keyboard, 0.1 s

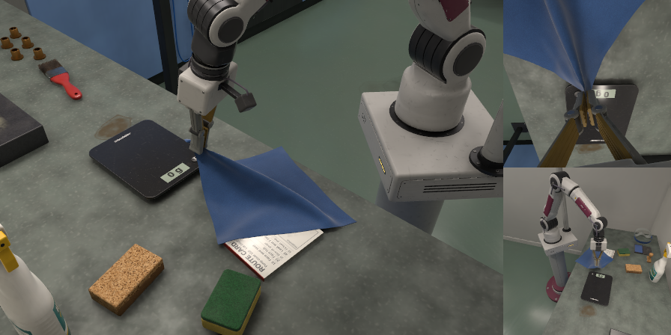R -106 571 712, -19 98 11, -49 1 -87, 2. Camera 1523, -1 67 75, 100 1 0

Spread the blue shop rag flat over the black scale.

> a22 f1 w4 i1 q1 x2
